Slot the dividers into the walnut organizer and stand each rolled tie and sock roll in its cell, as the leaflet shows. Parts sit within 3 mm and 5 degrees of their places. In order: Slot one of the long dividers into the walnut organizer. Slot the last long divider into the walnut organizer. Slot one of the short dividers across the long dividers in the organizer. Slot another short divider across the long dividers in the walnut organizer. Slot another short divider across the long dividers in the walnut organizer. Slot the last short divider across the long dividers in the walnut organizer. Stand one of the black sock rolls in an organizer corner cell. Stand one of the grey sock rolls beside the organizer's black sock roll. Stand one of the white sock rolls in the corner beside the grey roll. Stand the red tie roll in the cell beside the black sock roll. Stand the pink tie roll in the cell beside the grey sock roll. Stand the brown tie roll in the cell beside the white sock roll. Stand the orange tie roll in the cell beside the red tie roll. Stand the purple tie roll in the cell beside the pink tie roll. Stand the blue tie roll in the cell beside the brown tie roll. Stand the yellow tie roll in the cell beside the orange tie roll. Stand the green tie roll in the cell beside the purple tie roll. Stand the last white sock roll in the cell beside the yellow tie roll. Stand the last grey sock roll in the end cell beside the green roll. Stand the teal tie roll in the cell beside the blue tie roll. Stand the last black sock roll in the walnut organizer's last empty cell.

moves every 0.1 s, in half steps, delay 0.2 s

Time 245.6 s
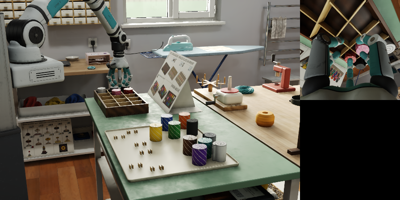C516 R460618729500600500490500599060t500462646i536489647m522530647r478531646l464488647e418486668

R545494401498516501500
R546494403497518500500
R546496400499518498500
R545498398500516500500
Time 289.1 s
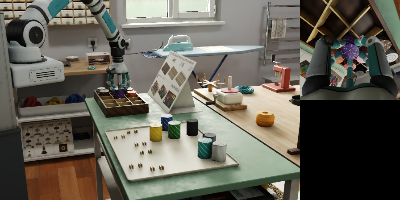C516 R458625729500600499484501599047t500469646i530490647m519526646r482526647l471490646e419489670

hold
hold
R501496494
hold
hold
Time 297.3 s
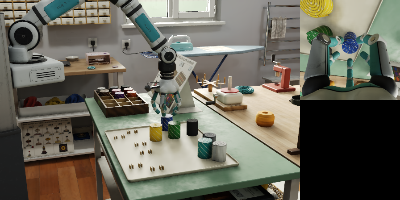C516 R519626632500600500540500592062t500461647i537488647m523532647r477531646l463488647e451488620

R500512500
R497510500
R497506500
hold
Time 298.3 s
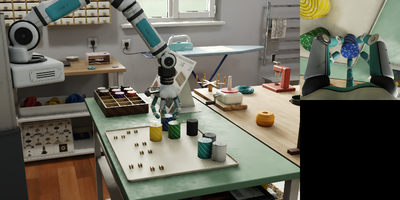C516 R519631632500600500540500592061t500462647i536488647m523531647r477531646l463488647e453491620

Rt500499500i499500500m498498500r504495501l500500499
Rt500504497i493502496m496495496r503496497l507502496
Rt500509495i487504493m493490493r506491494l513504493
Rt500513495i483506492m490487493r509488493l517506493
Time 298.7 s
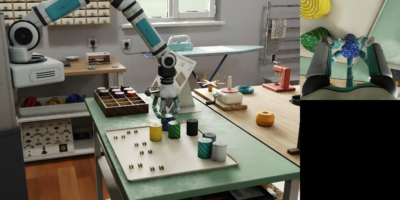C516 R519631632500600500540500592049t500468648i530490648m519526648r481527648l468490648e453491620

hold
Rt500511496
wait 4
R499474498
R499450498
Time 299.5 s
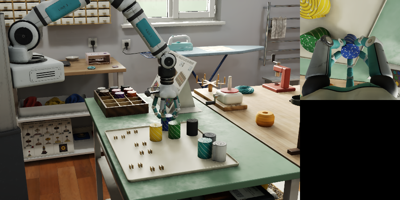C516 R519631632500600500540500592048t500469646i529491647m518526646r481526646l469490646e453491620

R497426502
R488418511
R469422535498496501500
R447440560500490503500
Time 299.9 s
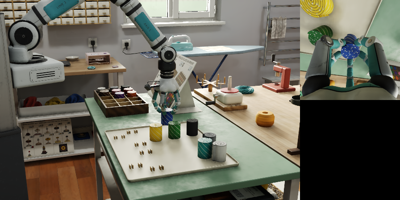C516 R519622632501600500540500591048t500469646i529491647m518526646r481526646l469490646e450485620

R436464578501486502500i485504494r508487494
R430482585500486500500
R429492586500486500500
R429496586500486500500
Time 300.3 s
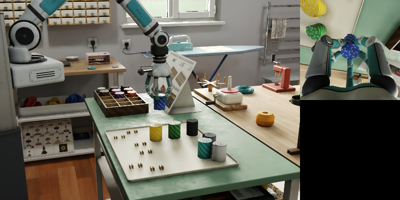C516 R509609643500600500535500594048t500469646i529491647m518526646r481526646l469490646e440475624

R426498585501486502500
R425496584501484502500
R428496584501484502500
R429496586503486500500
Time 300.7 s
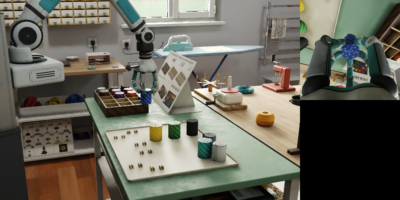C516 R494608662500600499525500597048t500469646i529490647m518525646r481526646l469490646e431470633

R426500585501486502500
R426500585500486500500
R428500584500486500500
R428498584501486502500
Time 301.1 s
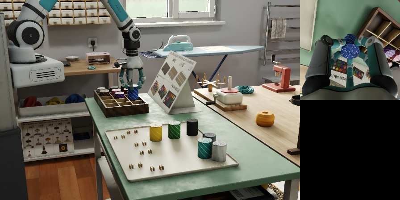C516 R478608681500600500513500599048t500469646i529490647m518525646r481526646l469490646e424468641

R428500584501486502500
R428502584503486500500
R426502583503486500500
R430502580501486502500
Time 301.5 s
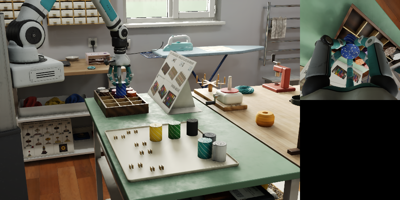C516 R462608700500600499503501600047t500469646i529490647m518525646r481526646l469490646e417469650

R440512571501486502500
R451524558501486502500
R466534539503486500500
R481540521503488500500
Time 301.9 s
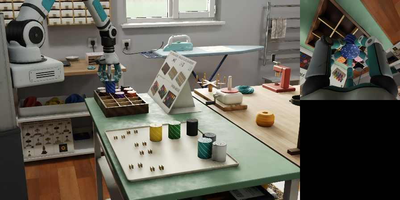C516 R446610717500600499492501600047t500469646i529490647m518525646r481526646l469490646e411472659

R490542507
R497538500
R498532497
R499526496
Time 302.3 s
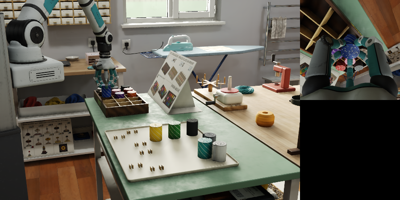C516 R441619724500600500484500599047t500469646i529490647m518525646r481526646l469490646e410478666

R500514497
hold
Rm491487494r508486494
hold
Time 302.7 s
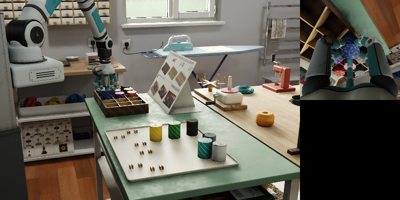C516 R441625724500600500484500599047t500469646i529490647m518525646r481526646l469490646e412482668

hold
hold
R499496496
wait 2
R500498497
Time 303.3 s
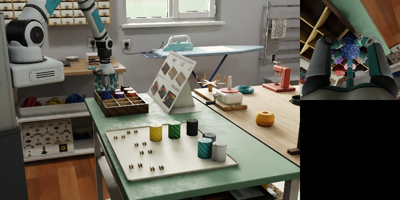C516 R441625723500600500484500599047t500469646i529490647m518525646r481526646l469490646e412481668

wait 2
R500500497
R500504497
R499508498
R499508498
R499508498
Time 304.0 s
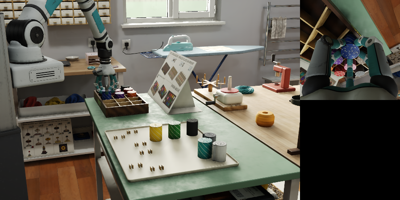C516 R441626723500600500484500599047t500469646i529490647m518525646r481526646l469490646e412482668

R500510497
R500510497
R500508497
R499506498
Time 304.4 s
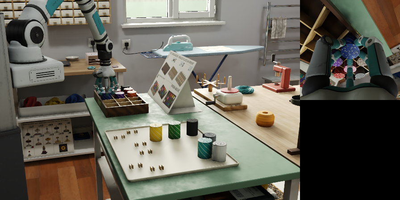C516 R441628723500600500484500599047t500469646i529490647m518525646r481526646l469490646e413483669

R499504498
R499504498
R500504497
R500504497
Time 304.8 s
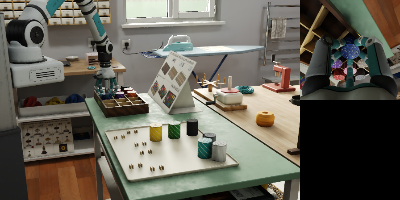C516 R441630724500600500484500599047t500469646i529490647m518525646r481526646l469490646e413485670

R500504497
hold
R500498497
hold
hold
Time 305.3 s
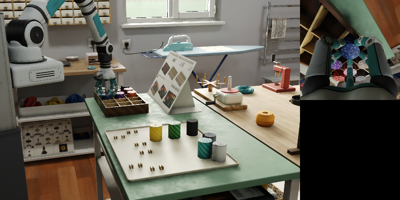C516 R441631724500600500484500599047t500469646i529490647m518525646r481526646l469490646e413485671

Ri485504494m491488494r507486493l516507493
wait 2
Rt500506498i492502497m495493497r504492497l509504497
R499498498t500501500i499500500m499499500r500499500l501500500
Rt500499500i501500500m500501500r500501500l499500500
hold
Rt500499500m500501500r499500500
Ri501500500m501501500r499500500l499500500
Rt500497500i503499500m502503500r498502500l497499500
Ri503499500r498503500l497499500
Rr499502500
Ri502499500
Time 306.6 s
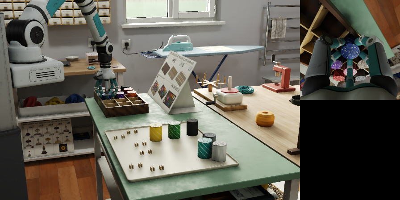C516 R441631724500600500484500599053t500466647i532490647m520528647r479528646l467489647e413485671

hold
hold
Rt500499500
Rl501501500
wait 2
R499480496
R500460493
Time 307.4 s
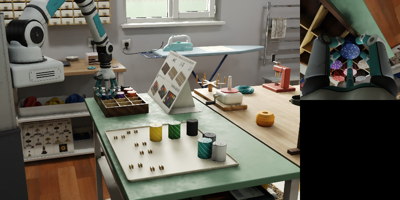C516 R441631724500600500484500599058t500463647i535488647m521530647r478530646l465489647e413485671

R509446479
R520444459500502500500t500499500i501500500m501501500r499501501l498499500
R534456434500504500500t500498500i502500500m502502500r499502501l497499500
R543472412500506500500r499502500
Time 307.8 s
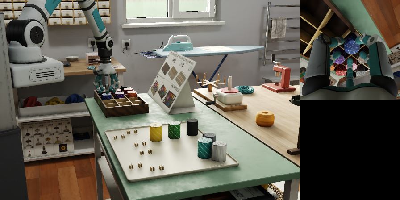C516 R443623721500600500485500599058t500463647i535488647m521530647r478530646l465489647e412480667

R547484402500508500500
R549490400497508500500
R549494400497508500500
R550496402500508500500
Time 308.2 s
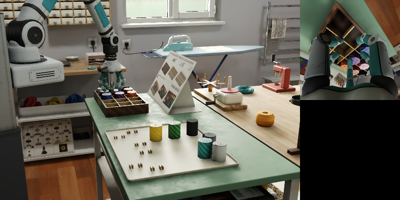C516 R452617702500600501490499599062t500461647i537488647m523532647r477532647l463488647e415472656

R549496400500508500500
R549496400499508498500
R549496403499508498500
R549496403499508498500
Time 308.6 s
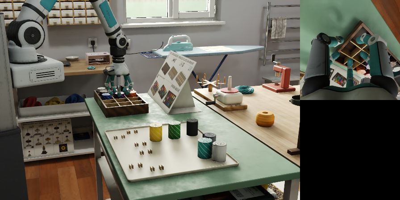C516 R464617681500600501495499600063t500461647i537488647m523532647r477532647l462488647e421469646

R550498402499508498500
R550500402498506501500
R549502400498506501500
R549502400499508498500
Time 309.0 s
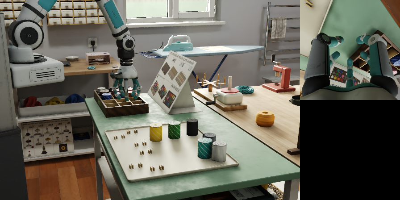C516 R475616661500600501501499600063t500461647i537488647m523532647r477532647l462488647e426467635

R549500400499508498500
R549500400499508498500
R550502402499508498500
R550504402497508500500
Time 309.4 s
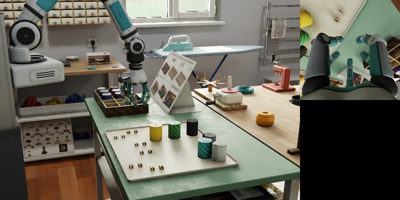C516 R486617640500600501507499600063t500461647i537488647m523532647r477532647l462488647e432468625

R550504402497508500500
R547506404500508500500
R542510415500506500500
R535516428499504498500
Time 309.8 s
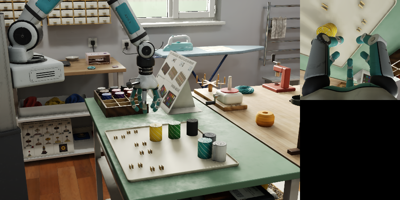C516 R497618619500600500513500599063t500461647i537488647m523532647r477532647l462488647e438472614

R527518446
R518518460
R508512480
hold
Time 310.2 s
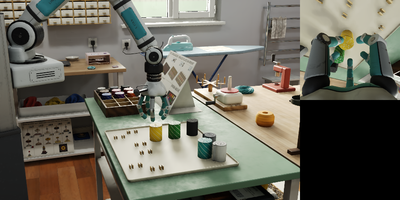C516 R505622604500600501515499599063t500461647i537488647m523532647r477532647l462488647e444477606

R497498500
hold
hold
hold
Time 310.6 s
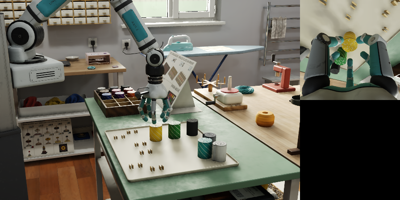C516 R506623603500600500515500599063t500461647i537488647m523532647r477532647l462488647e445478605

R497498502
hold
hold
R498498501
hold
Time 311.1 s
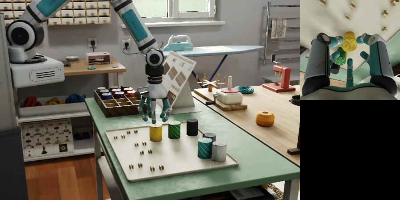C516 R506623603500600500515500599063t500461647i537488647m523532647r477532647l462488647e445478605

hold
R499508498
R499516498
R499520498
R499520498
R497520500
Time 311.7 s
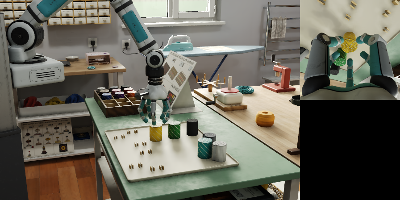C516 R506625603500600500515500599063t500461647i537488647m523532647r477532647l462488647e446479605

R497518500
R500512500
R500510500
R497506500
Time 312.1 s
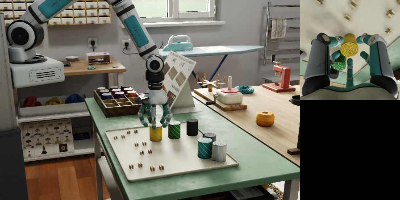C516 R506630603500600500515500599063t500461647i537488647m523532647r477532647l462488647e449482605

hold
hold
hold
Rt500504500i496501500m497497500r502497500l504501500
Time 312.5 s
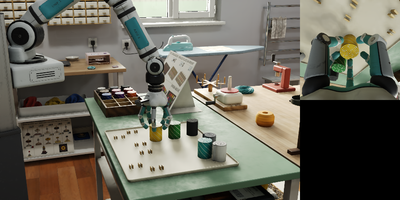C516 R506631603500600500515500599063t500461647i537488647m523532647r477532647l462488647e449483605

Rt500508500i492502500m495494500r504494500l507502500
Rt500510500i490503500m494491500r506492500l510503500
Rt500511500i494502500m493491500r506491500l511503500
Rt500502499i497501499m499498499r501499499l502501499
Rt500505497i492503496m495494496r504494497l507502496
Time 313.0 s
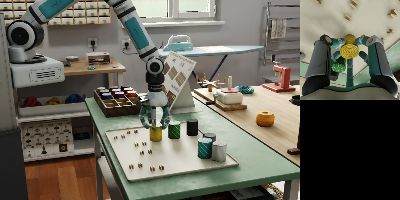C516 R506631603500600500515500599051t500468647i531490647m519527647r480527647l468490647e449483605

Rt500510495i486505493m492489493r507489494l513504493
Rt500512495i483505492m490486492r510486493l516505493
Ri484505493
hold
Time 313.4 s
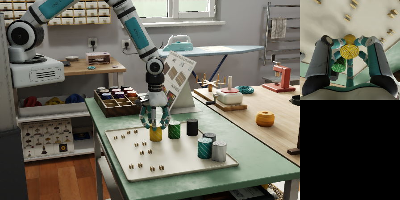C516 R506631603500600500515500599048t500469647i530491647m519526647r481527647l469490647e449483605

hold
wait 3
R498476501
R498450501
R496428505
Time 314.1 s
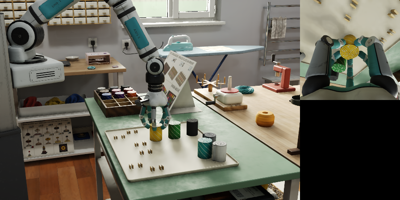C516 R506631603500600500515500599048t500469647i529490646m518526646r481526646l469490647e449483605

R493418515
R489422543500496500500
R483436572500492503500
R479460594500490503500
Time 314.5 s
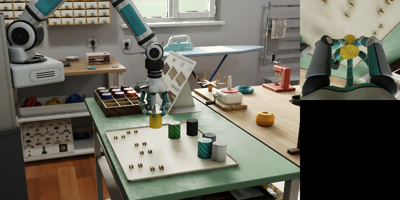C516 R505615605501600500515500599048t500469647i529490646m518526646r481526646l469490647e442475606

R477482605500488500500
R474494608502488499500
R474496608503488500500
R473496606501488502500
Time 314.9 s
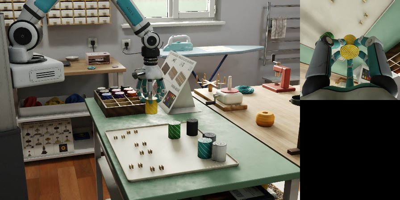C516 R501608626500600499507501600048t500469647i529490646m518526646r481526646l469490647e435469615

R474496608500488500500
R476498606502488499500i485504494m491487494r509487493l515506493
R476498606503488500500
R476500606501488502500
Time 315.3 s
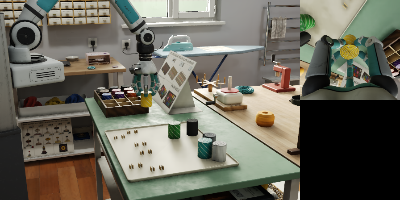C516 R495608650500600499498501600048t500469647i529490646m518525646r481526646l469490647e432468626

R477500608500488500500
R478500607502488499500
R477500605503488500500
R477500605503488500500
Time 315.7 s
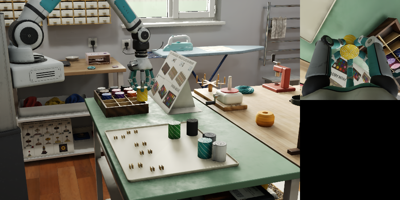C516 R490608674500600499489501599047t500469647i529490647m519525646r481526646l469490646e430471637

R476500606501490502500
R474502605500490500500
R477504601502488499500
R480512588503488500500t500512495m490488494r507486494
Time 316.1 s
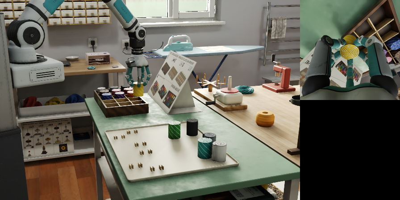C516 R485609697500600499481501598047t500469647i529490647m519525646r481526646l469490646e428475648

R484522571503488500500
R490534547502490499500
R494542526502492499500
R498542511
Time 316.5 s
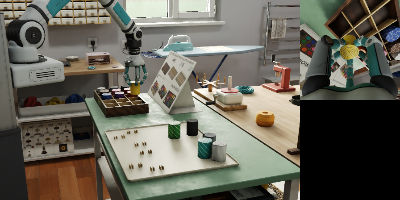C516 R480613715500600500472500596047t500469647i529490647m518525646r481526646l469490646e427483658

R500538500501498502500
R499532496
R500524497
R500514497502500499500
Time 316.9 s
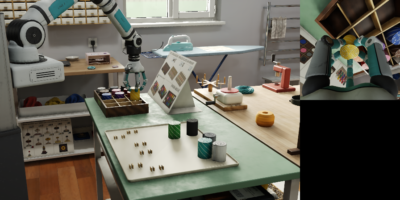C516 R480622718499600500469500595047t500469647i529490647m518525646r481526646l469490646e429489662

hold
hold
hold
hold
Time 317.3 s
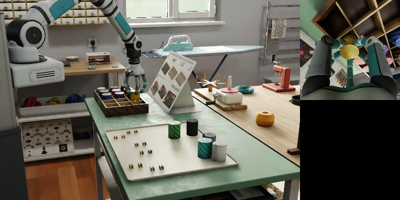C516 R480625718500600500469500595047t500469647i529490647m518525646r481526646l469490646e430491663

hold
R501496494
hold
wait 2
R499498498
